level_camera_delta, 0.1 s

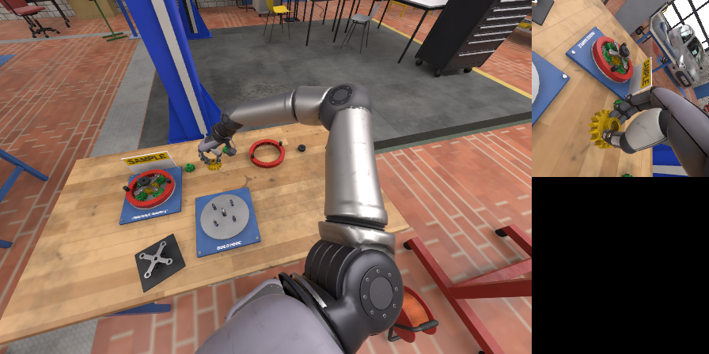R -189 486 420, 0 100 1, -100 0 2, 16, tips 13 24 104, 20 52 105, 5 54 105, -8 35 47. Base. Head -35 54. Camera 590, 0 81 59, 100 0 0

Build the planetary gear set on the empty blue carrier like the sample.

R524483424500469499485t500514496i499494498m500491496r500501500 B500500500
